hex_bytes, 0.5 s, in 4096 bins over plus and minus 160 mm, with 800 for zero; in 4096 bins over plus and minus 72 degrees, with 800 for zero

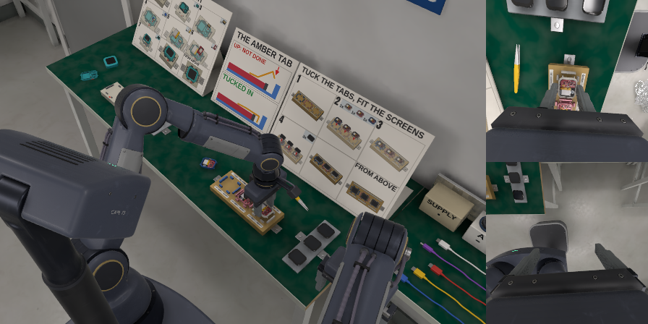R 193 801 341, 0 100 0, 75 0 -66, 110. L 60 1032 712, 0 100 0, -72 0 -70, 37. Camera 1085, 0 76 65, 100 0 0

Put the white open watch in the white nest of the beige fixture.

8008008008008008000007EF7FC8B9800800800B7D
